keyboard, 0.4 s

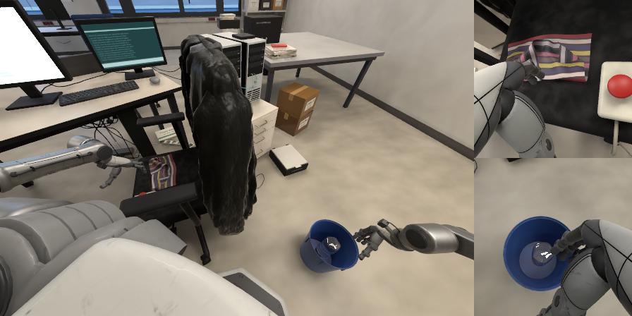R 489 700 188, -46 86 -23, 53 47 71, 91, tips 10 -3 134, 25 105 136, 7 105 136, -11 105 132. L -526 615 443, -19 93 -32, -48 -37 -80, 104, tips 6 37 116, 25 -138 116, 7 -139 116, -11 -139 112. Camera 1178, 0 72 70, 100 0 0

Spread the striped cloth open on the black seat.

L> d1 f7 w32 i10 e6 l6 thumb 2 -13 8 index 0 15 11 middle 0 14 11 ring 0 14 11
